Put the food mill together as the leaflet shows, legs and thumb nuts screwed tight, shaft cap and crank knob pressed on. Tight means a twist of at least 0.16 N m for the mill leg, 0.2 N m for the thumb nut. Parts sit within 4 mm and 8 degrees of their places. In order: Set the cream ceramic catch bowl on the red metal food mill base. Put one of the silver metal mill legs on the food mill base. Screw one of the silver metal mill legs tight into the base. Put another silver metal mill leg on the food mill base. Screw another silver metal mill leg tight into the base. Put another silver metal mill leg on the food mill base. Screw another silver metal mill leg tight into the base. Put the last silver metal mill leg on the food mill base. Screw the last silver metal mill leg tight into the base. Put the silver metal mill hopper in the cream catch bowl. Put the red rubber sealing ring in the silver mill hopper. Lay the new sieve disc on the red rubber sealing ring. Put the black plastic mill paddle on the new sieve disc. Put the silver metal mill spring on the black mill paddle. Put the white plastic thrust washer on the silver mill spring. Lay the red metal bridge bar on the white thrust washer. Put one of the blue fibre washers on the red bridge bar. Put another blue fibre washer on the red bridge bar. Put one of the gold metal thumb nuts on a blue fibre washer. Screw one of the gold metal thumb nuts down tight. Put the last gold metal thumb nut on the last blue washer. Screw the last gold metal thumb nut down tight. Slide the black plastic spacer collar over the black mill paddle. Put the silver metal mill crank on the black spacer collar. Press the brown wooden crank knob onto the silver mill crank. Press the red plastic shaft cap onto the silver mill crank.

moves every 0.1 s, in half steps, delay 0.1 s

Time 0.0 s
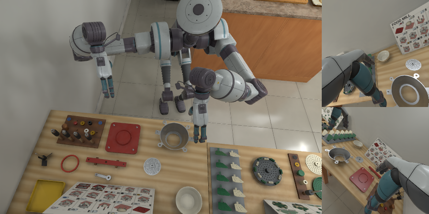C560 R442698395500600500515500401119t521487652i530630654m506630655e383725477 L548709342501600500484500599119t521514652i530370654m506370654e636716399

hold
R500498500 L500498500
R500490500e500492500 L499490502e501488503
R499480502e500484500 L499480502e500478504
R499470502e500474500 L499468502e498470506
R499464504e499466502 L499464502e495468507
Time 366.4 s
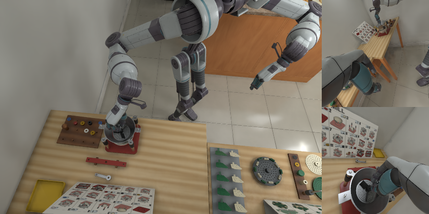C560 R454737353500600500423500436004t522546653i533571655m509570654e443709478 L649723415498600500579501562023t521472653i522412654m509446593e738679521

R500524500
R500512500
hold
hold
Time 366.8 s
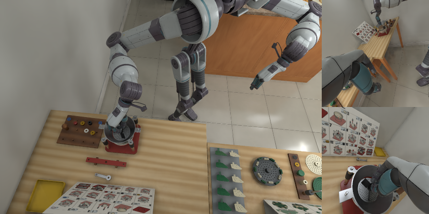C560 R453741353500600500423500436004t522546653i533571655m509570654e443710479 L649723415498600500579501562023t521472653i522412654m509446593e738679521

hold
R500502500
R500506500
R500510500
R500510500
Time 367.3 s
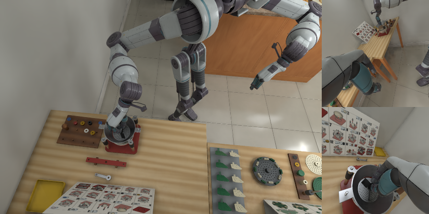C560 R453742353500600500423500436004t522546653i533571655m509570654e443710480 L649723415498600500579501562023t521472653i522412654m509446593e738679521

R500500500
hold
hold
hold
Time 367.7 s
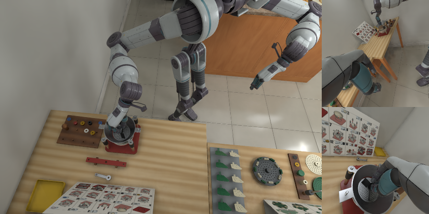C560 R453742353500600500423500436004t522546653i533571655m509570654e443710480 L649723415498600500579501562023t521472653i522412654m509446593e738679521

hold
hold
Rt501506498m500498499
Rt500503500i500499500m500499500
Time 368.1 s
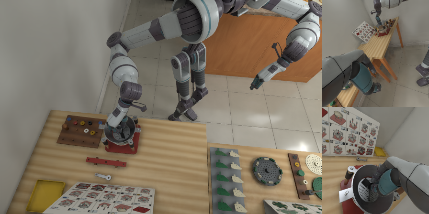C560 R454742353500600500423500436004t522545653i533571655m509570654e443710480 L649723415498600500579501562023t521472653i522412654m509446593e738679521

Rt500499500i500501500m500501500
hold
Ri500501500m500501500
Rt500499500i500501500m500501500
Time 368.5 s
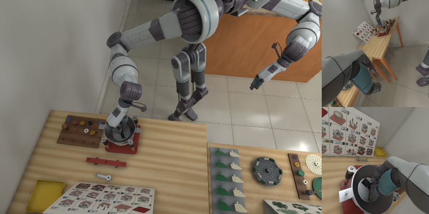C560 R454742353500600500423500436007t522544653i534572655m509572654e443710480 L649723415498600500579501562023t521472653i522412654m509446593e738679521

Rt500498500i500503500m500503500
Rt500494500i500508500m500507500
Rt500493500m500508500
Rt500495500i500504499m500505500
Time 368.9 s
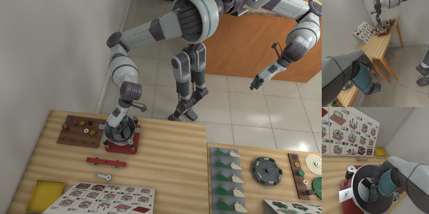C560 R454742353500600500423500436018t522539653i534578655m509578654e444710480 L649723415498600500579501562023t521472653i522412654m509446593e738679521

hold
hold
R500498500
R502482501
R502458501
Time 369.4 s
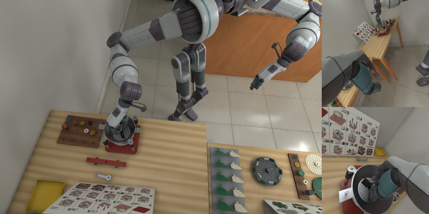C560 R454741353500600500423500436022t522537653i534579654m509580654e443710479 L649723415498600500579501562023t521472653i522412654m509446593e738679521

R500436500
R500424500e482478476
R501428498e480476473
R503440499
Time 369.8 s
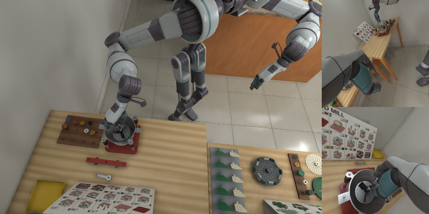C560 R454727353500600500423500436022t522537653i534579654m509580654e440706476 L649723415498600500579501562023t521472653i522412654m509446593e738679521

R500458500
R500472500
R500488500
R500496500
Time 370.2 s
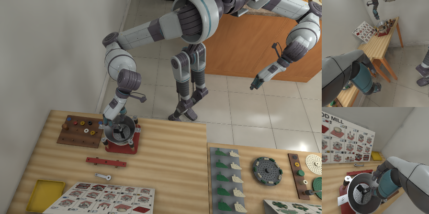C560 R454720353500600500423500436022t522537653i534579654m509580654e439705473 L649723415498600500579501562023t521472653i522412654m509446593e738679521

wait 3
Rt500499500i500501501m500499500
Rt499491502i499512503m499493495
Rt499474503i497528504m498478476
Rt500463501i494538500m499475455
Rt501463498i491536496m499483453
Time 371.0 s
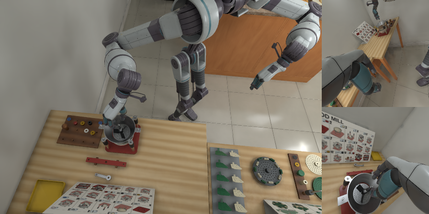C560 R454720353500600500423500436040t521520656i532600659m508563639e439705473 L649723415498600500579501562023t521472653i522412654m509446593e738679521

Rt501473496i493523495m500496469
Ri494511496m501501484
Rt500493498m501501492
hold
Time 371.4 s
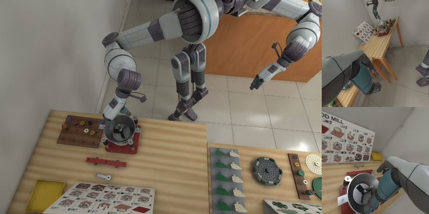C560 R454720353500600500423500436082t522488652i523627654m508554596e439705473 L649723415498600500579501562023t521472653i522412654m509446593e738679521

R491500501t500503501i499499500
R466500504t500508501i500497500
R436502510t500511501i500494500
R411506513t500511500i500493499e503488542
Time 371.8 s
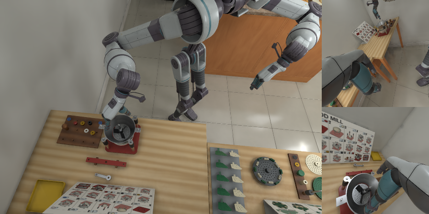C560 R450720354500600500423500436073t522492653i522619656m509554593e439705476 L650723415498600500579501562023t521472653i522412654m509446593e738679521

R398512514t499510500i499494499
R394520513t499511500i499493499
R396532513t500511500i500492500
R401544511t500510497i500490496
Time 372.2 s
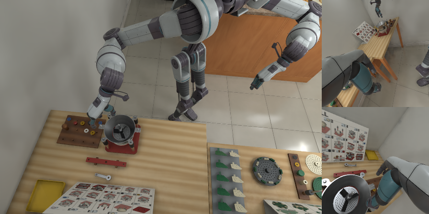C560 R430724356501600501423501436056t521506653i521610655m509554593e440703483 L649723415498600500579501562023t521472653i522412654m509446593e738679521

R406556511t501510490i501490490e511504526
R414568512t502511484i502490485e512506524
R420576512t503509484i503491485
R428584513t502506489i503491490
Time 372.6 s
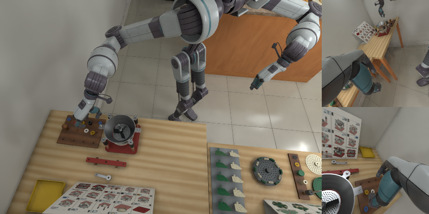C560 R412735359501600501423501436033t523521641i523596642m509554593e442704488 L649723415498600500579501562023t521472653i522412654m509446593e738679521

R435586513497502503500t500506495i501495496
R441588514i500497499
R447584514i500496500
R459572512
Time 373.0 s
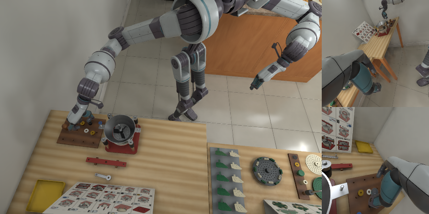C560 R399752362500600500423500437023t524527633i525589635m509554593e446709490 L649723415498600500579501562023t521472653i522412654m509446593e738679521

R470556512t500502500
R480538507t501500500
R490524505t501502499i501497499m500500497
Rt500501500i500500499m500500499
